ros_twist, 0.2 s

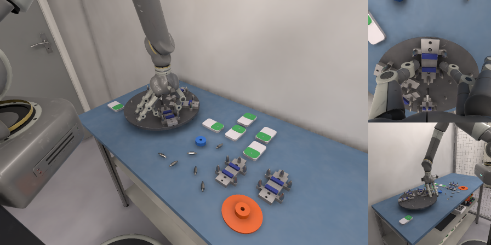R 527 -168 83, 0 0 -100, -49 87 0, 50, tips 0 -38 176, 30 125 156, 0 36 178, -30 125 157. Base. Camera -147 -376 556, 78 16 -61, 17 -98 -5

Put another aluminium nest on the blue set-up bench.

twist: {linear: {x: 0.000, y: 0.000, z: -0.039}, angular: {x: 0.00, y: 0.00, z: 0.00}}
gripper: {position: 0.041}
thumb: {thumb_x: 0.000, thumb_y: 0.013, thumb_z: 0.000}
index: {index_x: 0.000, index_y: 0.000, index_z: 0.000}
middle: {middle_x: 0.000, middle_y: -0.014, middle_z: 0.000}
ring: {ring_x: 0.000, ring_y: 0.000, ring_z: 0.000}
cmd_vel: {linear: {x: 0.000, y: 0.000}, angular: {z: 0.00}}
